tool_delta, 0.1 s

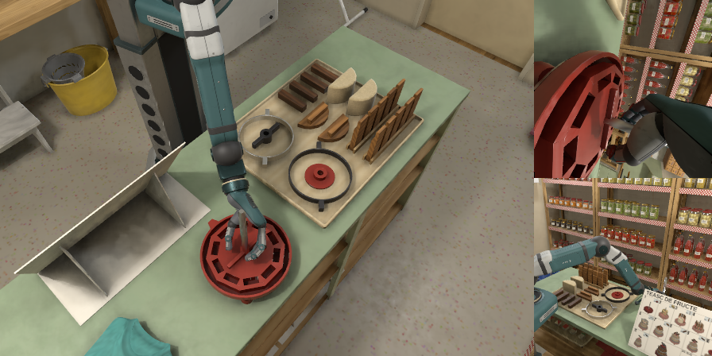R -68 909 409, -37 56 -74, 90 0 -44, 39, tips 16 21 124, 21 73 125, 4 76 125. Base. Camera 992, 0 83 56, 100 0 0

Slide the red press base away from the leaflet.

R499500504500500500495t500501500i500499500m500498500 B500500500
